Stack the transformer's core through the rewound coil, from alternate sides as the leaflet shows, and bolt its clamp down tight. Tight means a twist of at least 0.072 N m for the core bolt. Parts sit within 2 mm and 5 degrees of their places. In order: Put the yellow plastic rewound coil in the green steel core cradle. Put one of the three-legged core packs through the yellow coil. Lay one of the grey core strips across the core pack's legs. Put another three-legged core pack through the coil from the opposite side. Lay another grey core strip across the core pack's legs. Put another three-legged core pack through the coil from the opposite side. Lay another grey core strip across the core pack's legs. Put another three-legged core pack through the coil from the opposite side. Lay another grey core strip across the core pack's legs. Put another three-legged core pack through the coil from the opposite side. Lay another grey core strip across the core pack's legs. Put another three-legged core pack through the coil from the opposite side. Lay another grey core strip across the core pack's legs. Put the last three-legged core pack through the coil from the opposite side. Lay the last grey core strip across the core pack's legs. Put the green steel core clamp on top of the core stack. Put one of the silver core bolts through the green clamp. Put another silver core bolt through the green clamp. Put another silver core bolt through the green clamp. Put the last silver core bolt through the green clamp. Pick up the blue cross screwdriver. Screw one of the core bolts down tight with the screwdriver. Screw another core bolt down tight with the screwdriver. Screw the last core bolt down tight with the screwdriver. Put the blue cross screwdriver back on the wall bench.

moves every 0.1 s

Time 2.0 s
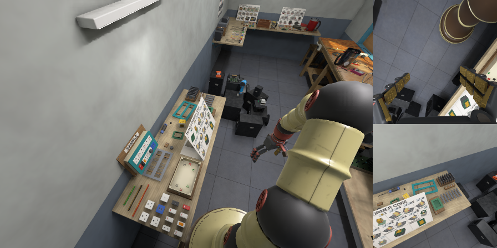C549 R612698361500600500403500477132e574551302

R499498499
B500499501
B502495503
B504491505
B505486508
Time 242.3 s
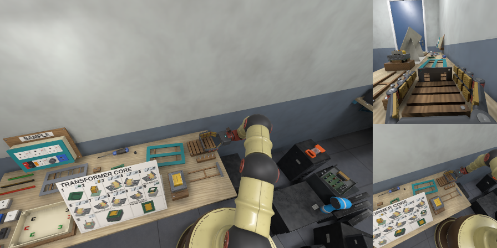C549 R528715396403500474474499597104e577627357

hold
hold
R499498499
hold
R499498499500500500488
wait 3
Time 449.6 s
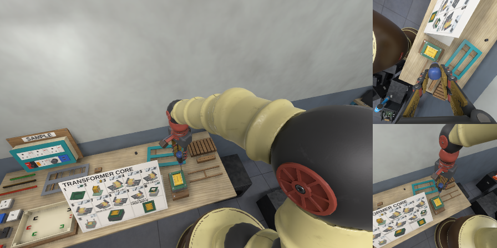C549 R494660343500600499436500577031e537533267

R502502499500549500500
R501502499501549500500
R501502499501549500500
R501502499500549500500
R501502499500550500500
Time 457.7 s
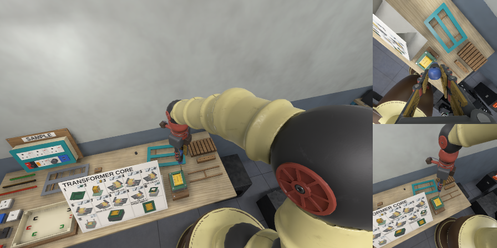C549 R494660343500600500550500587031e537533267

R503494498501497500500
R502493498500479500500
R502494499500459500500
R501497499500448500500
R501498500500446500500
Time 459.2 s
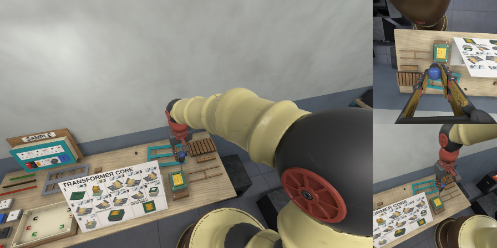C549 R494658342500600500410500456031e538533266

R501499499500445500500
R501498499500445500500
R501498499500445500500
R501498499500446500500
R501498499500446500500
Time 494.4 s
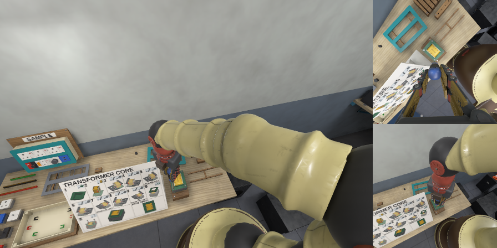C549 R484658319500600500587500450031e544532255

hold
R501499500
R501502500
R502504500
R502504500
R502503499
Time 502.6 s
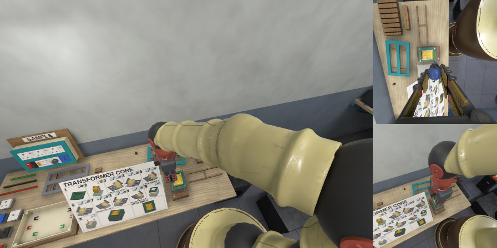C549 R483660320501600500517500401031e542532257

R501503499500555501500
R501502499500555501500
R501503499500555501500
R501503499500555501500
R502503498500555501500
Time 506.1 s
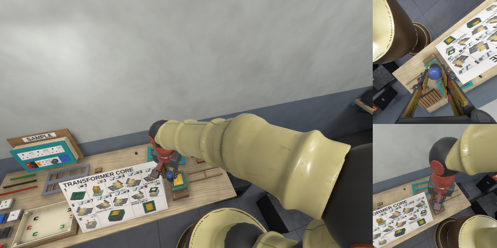C549 R483659319500600500403500523031e544532256

R501499499500446500500
R501498500500445500500
R501498500500445500500
R502498499500446500500
R502498499500446500500
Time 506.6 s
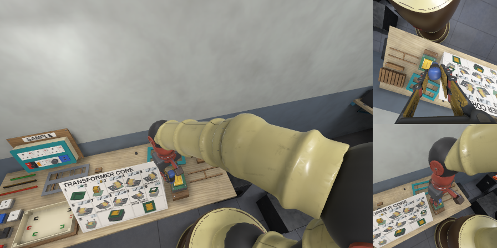C549 R484659319500600500427500432031e544532256

R501498499500445500500
R501498500500445500500
R501498500500446500500
R501498500500446500500
R502499499500445500500
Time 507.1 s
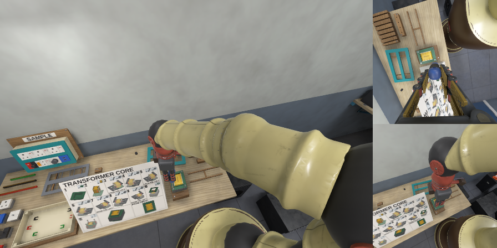C549 R484659319500600500506500400031e544532256

R502499499500445500500
R501498499500446500500
R501498499500449500500
R501498499500467500500
hold
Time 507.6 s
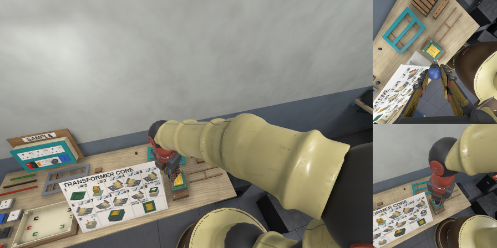C549 R484659319501600500586499448031e544532256

R501498499500498501500
hold
hold
R503499500
R504500501
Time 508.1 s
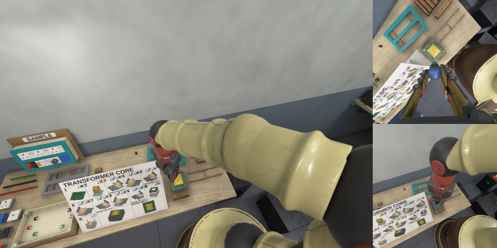C549 R484659319500600500587500450031e544532256

R503502500
R502503499
R502503499
R502503499
R501502498
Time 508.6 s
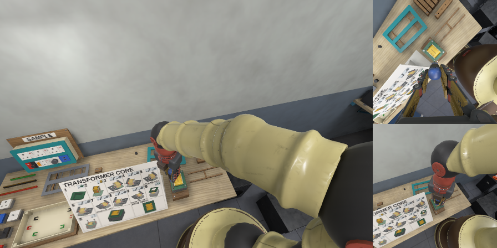C549 R484660320500600500586500450031e543532256

R499503498500503499500
R499503498500521499500
R500503499500542500500
R501503499500553501500
R502503499500555501500
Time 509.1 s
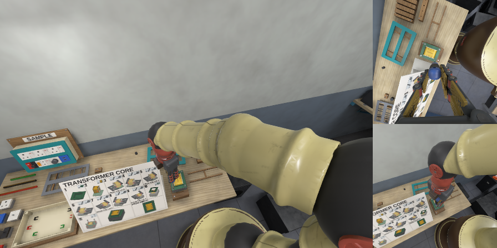C549 R483660320501600500553500415031e542532257

R502503498500555501500
R501503498500555501500
R501503498500555501500
R501503499500555501500
R502503499500555501500
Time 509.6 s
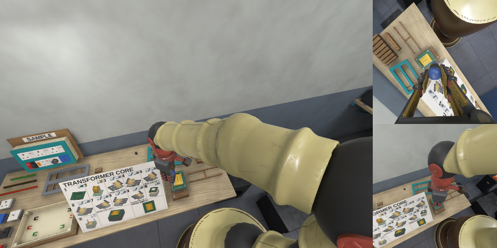C549 R483660319501600500459500409031e542532257

R501503499500555501500
R501503499501555501500
R501502499501552501500
R501502499501534501500
hold
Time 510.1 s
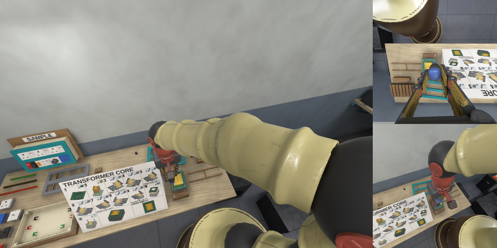C549 R483660320501600499404501472031e542532258

hold
hold
R501502499500522501500
R501502499501544501500
R502502499501554501500
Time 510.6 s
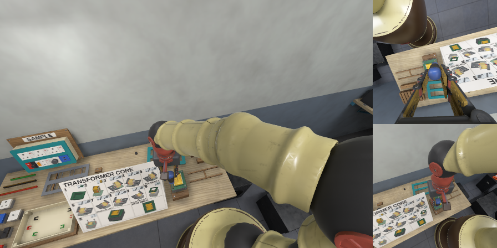C549 R483660319501600499400501503031e542532257

R502502499501555501500
R501502499501555501500
R501503499501555500500
R501503499501555500500
R501503499501555501500
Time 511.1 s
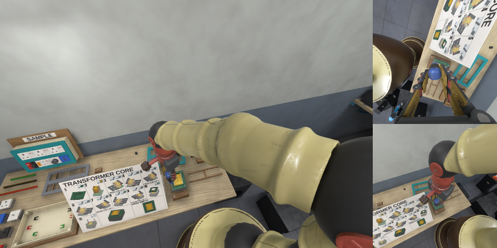C549 R483661320500600499447501585031e542532257

R502502499501555501500
R502502499501556501500
R501502499500556500500
R501502499500552500500
R501502499500533500500
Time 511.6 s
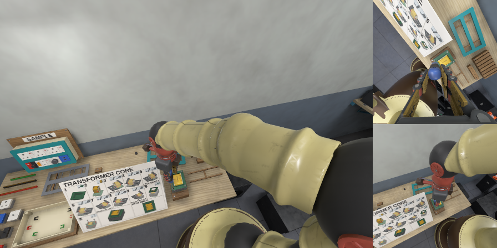C549 R483661320500600500540500592031e542532257

R502502498501513500500
hold
hold
R501497499
R501492499500497500500
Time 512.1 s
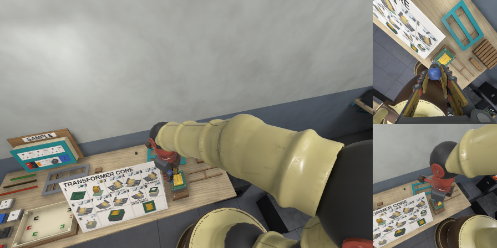C549 R483660320500600500550500587031e543532257

R501491499500479500500
R502494499500458500500
R502498499500447500500
R501499500500446500500
R501499499499446500500
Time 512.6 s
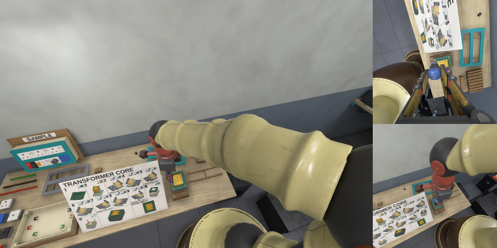C549 R483659319500600500483500599031e544532256

R501498499499446500500
R502498499500446501500
R502498499500446501500
R502498499500445500500
R501498500500445500500
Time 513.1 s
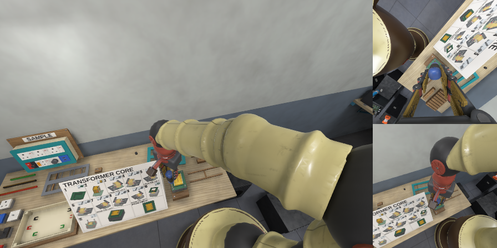C549 R484659319500600499409500541031e544532256

R500499500500446500500
R501499500500446500500
R501499499500445500500
R501498499500445500500
R501498499500446500500
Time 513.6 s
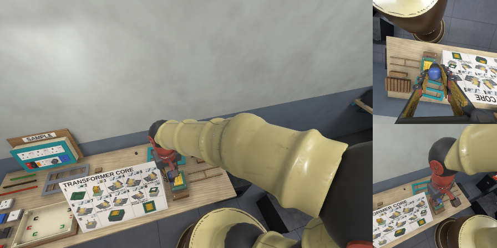C549 R484659319501600499415500447031e543532256

R502498499500446500500
R502498499500445501500
R501499499500445501500
R501499499500446500500
R501499500500446500500
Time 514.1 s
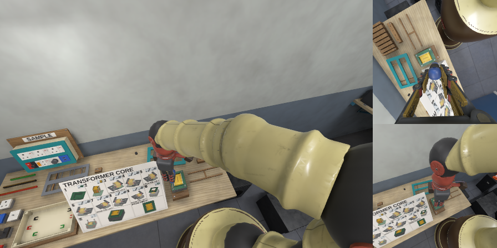C549 R484659319500600500496500400031e543532256

R501498500500445500500
R501498499500445500500
R501498499501446500500
R501498499500449501500
R501498499500467501500
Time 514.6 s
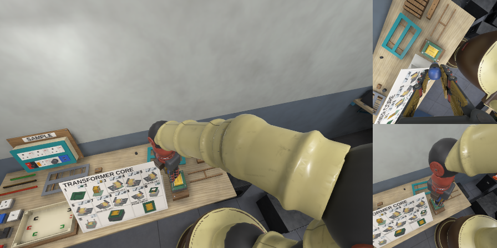C549 R484659319500600500580500440031e544532256

R501498499500487500500
hold
hold
R502499500
R503500501
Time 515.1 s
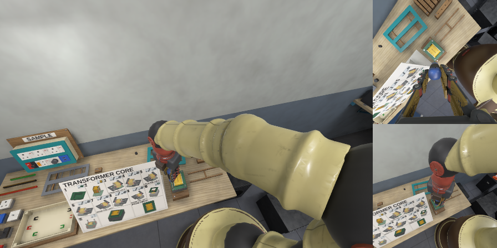C549 R484659319500600500587500450031e544532256

R503501500
R503503499
R502503499
R501503499
R500502498
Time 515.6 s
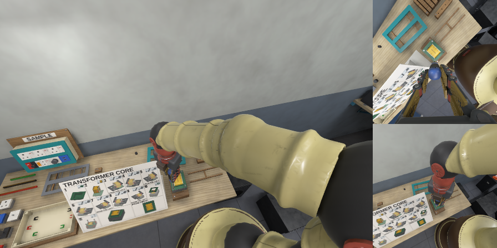C549 R484661320500600500586500450031e543532256

R500502498500503500500
R500502498500521500500
R501503498500542501500
R501503498500553501500
R502503499500555501500
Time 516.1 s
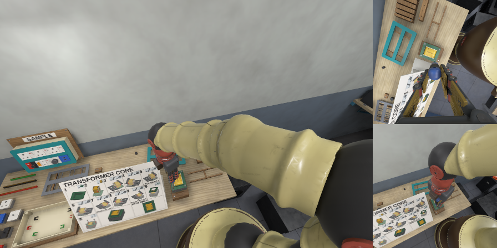C549 R483661319501600501553500415031e542532257

R501503499499555501500
R502503500500555501500
R502502499500555501500
R502502499500552501500
R502502499500534501500
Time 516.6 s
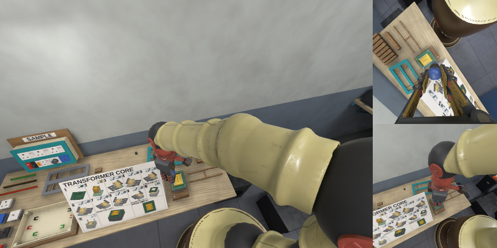C549 R483661319501600500461500408031e542532257

R502502499500514501500
hold
hold
R501502498500523500500
R501502498500545500500
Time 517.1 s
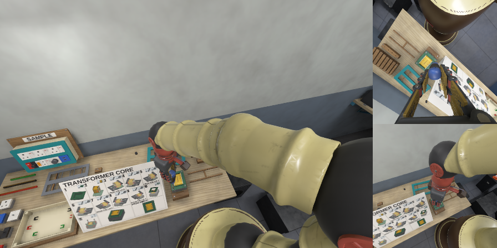C549 R483661319501600500442500419031e542532257

R501502499500555501500
R502502499500552501500
R502502499500534501500
R501502498500515501500
hold
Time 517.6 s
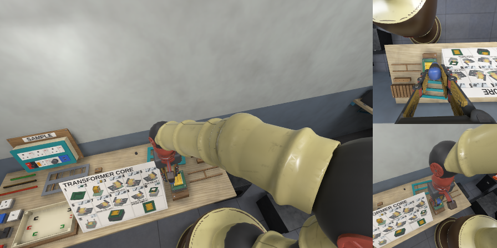C549 R483661319500600499404500473031e542532257

hold
R501502499500523501500
R501502499500545501500
R501503499500555501500
R501503499500553501500
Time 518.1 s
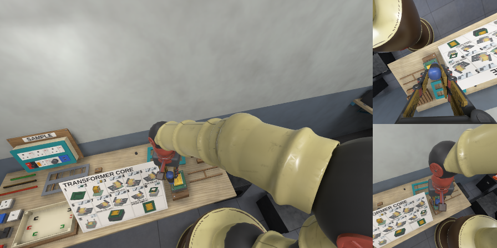C549 R483661319500600499402501521031e542532257

R501503499500535501500
R501503499500516501500
hold
hold
R502503499501499500500
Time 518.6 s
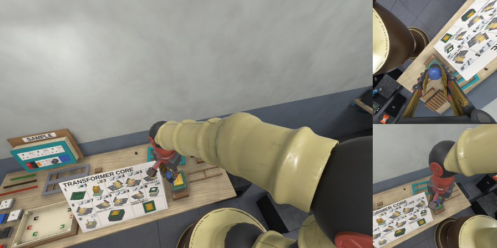C549 R483661320500600499413501549031e542532258

R502503499501497500500
hold
R502502500
R502501499
R501499499
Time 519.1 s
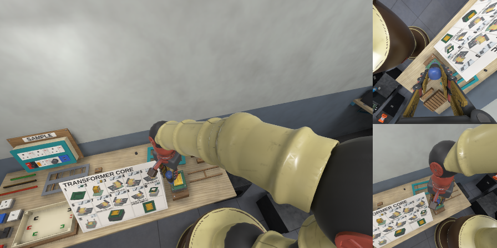C549 R483661320500600499411501546031e542532257

R501497499
R501496499
hold
hold
hold
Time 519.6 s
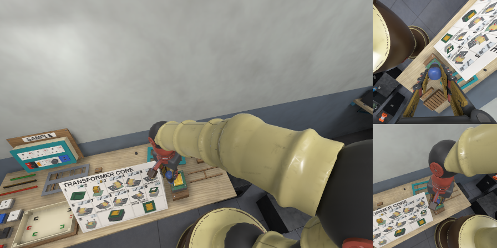C549 R483660319500600500411500546031e543532256

hold
R501492499
R502487499500496501500
R502485499500478501500
R502488499500459500500
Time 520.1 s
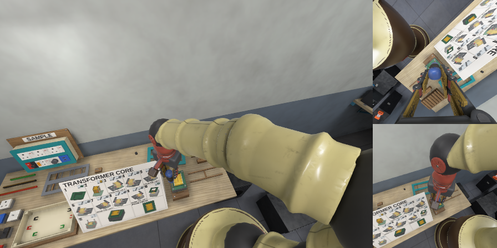C549 R484656319499600500406499535031e545532254

R502491500500449499500
R504493501500447500500
R507496502500446500500
R511498502500446500500
R513499502500446499500
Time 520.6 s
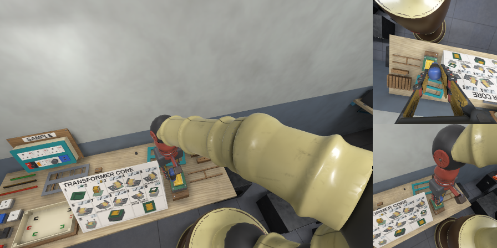C549 R486654320500600500417500444031e546532253

R514498502500446500500
R515498503500446500500
R517498503500447500500
R517499503501446499500
R515498503501446500500
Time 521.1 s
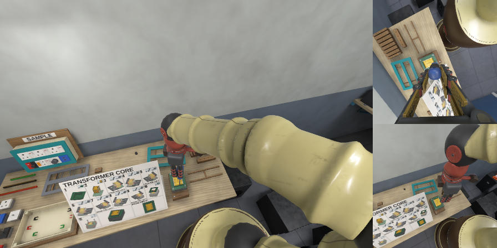C549 R493654322500600500499500400031e548532250

R514498503500446500500
R513498503500446499500
R511499502501446499500
R508499501501446500500
R506500500500446500500
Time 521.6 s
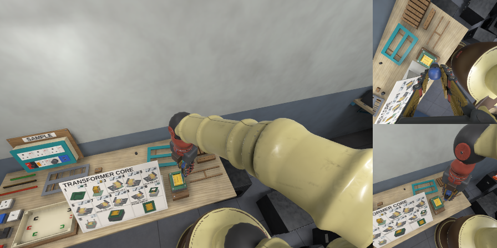C549 R498654323500600500576500435031e549532248

R504501500500446500500
R502503500500446500500
R501504499500450500500
R501504499500468500500
R501504499
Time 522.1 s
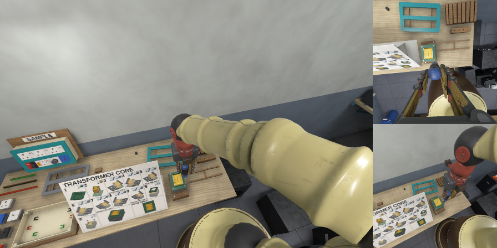C549 R499656324500600500597500524031e548532249

R501502499500498501500
hold
hold
R502499500
R502500501
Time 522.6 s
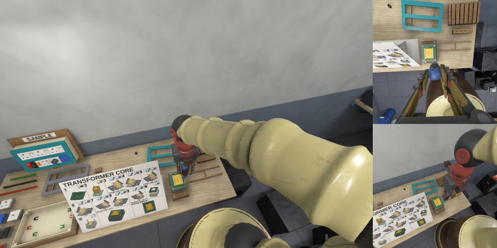C549 R499657324500600500597500525031e548532250

R501501501
R501502500
R501503499
R502503499
R501502499
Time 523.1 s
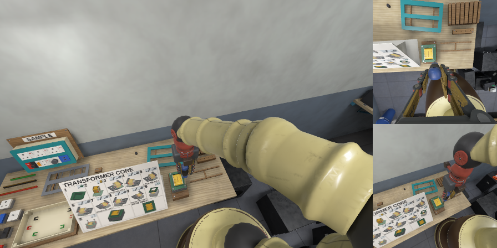C549 R499659324500600500597500525031e547532251

R501504499
hold
R502504498500499500500
R502504498
hold
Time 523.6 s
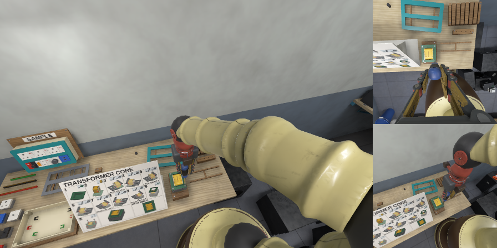C549 R499659325500600500597500526031e546532251

R502504498500502500500
R502503498500508500500
R502503498500514500500
R502503498500517500500
R502503499500518500500
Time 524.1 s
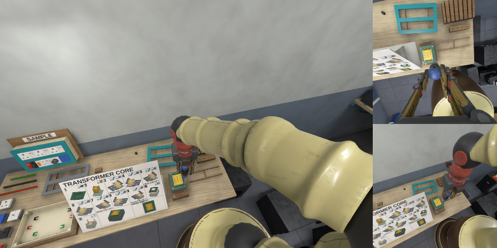C549 R499659325500600500600500510031e546532251

R502503499500519500500
R503503498500519500500
R503503498500518500500
R503503498500518501500
R502503498500518500500
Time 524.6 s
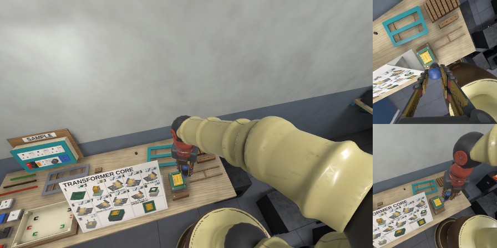C549 R500659325500600500597500478031e546532251

R502503498500519500500
R502503498500519500500
R502503498500517500500
R502503498500511500500
hold
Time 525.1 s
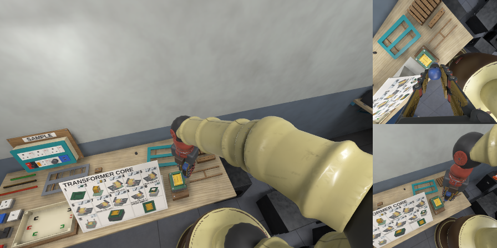C549 R500659325501600500588499452031e546532251

hold
R502500498
R502497498
R502495498
R501494499
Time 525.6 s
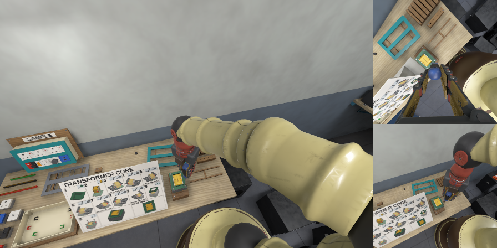C549 R500658324501600500587499450031e547532250

R501495499
hold
R501498499
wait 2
R500499499
R500500499
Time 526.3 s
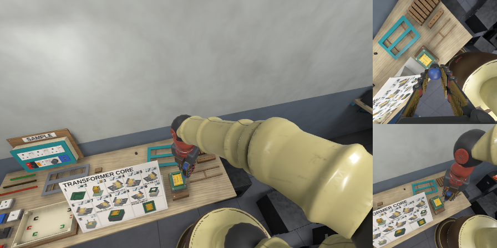C549 R500658324501600500587499450031e547532250

R500501499
R501501500
R501502499
R501502499
R501503499
